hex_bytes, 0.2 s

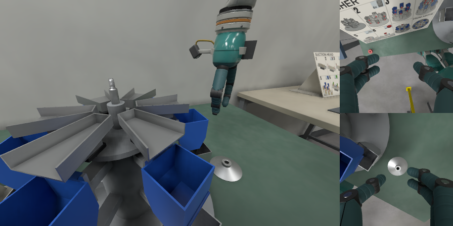R 120 110 280, 2 100 2, 52 -3 86, 37, tips 0 -27 146, 12 27 147, -12 27 147. L -452 -76 -32, 0 100 0, 99 0 13, 59, tips 0 39 145, 12 -38 147, -12 -38 146. Base. Head -18 26. Camera 313, 0 44 90, 100 0 0

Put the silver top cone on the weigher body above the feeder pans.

7098259F980480578EB37800800800800800800800800800800800800800800800874800800800800800800800800800800800800800800
